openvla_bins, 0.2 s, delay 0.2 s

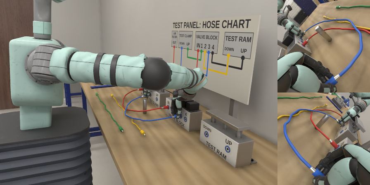R 162 98 971, -4 97 26, -29 -26 92, 8, tips 13 28 104, 20 49 105, 4 49 105. L 40 14 1276, 0 96 27, -32 -26 91, 8, tips 14 -25 106, 22 -46 106, 6 -46 105. Base. Camera 411, 0 -96 -27

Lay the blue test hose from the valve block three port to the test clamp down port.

128 128 128 128 128 128 0 128 128 128 128 128 128 128 128 128 130 129 128 125 126 134 1 128 128 128 128 128 128 128 128 128 128 128 128
